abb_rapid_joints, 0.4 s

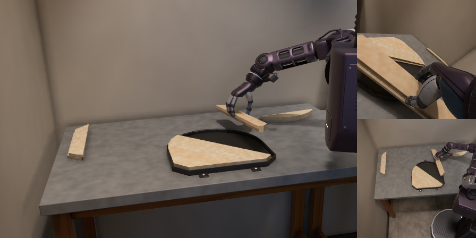R joints 68 97 -84 93 133 -48 -57, 387 -431 88, 2 16 -99, 83 55 11, 43, tips 12 12 105, 18 68 105, 3 69 105, -10 69 103, -23 64 92. Torso joints 648. Base. Camera 187 912 527, 29 -90 -32, -95 -29 -5
MoveAbsJ [67.6,97.3,-84.0,93.3,133.0,-48.0,-56.8], vmax, fine, tool0;
g_MoveTo 43.5;
Set_thumb [12.2,12.3,104.6];
Set_index [17.6,68.1,105.3];
Set_middle [3.4,68.5,105.3];
Set_ring [-10.5,68.9,102.6];
Set_little [-22.9,64.1,91.9];
Set_torso [648.0];
Set_base [0.0,0.0,0.0];

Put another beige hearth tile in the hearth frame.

MoveAbsJ [68.2,91.6,-82.9,93.5,135.3,-53.7,-66.3], vmax, fine, tool0;
g_MoveTo 28.6;
Set_thumb [15.3,50.3,91.6];
Set_index [17.1,47.8,101.0];
Set_middle [3.3,56.4,102.8];
Set_ring [-10.7,64.2,101.5];
Set_little [-22.8,63.7,91.9];
Set_torso [652.8];
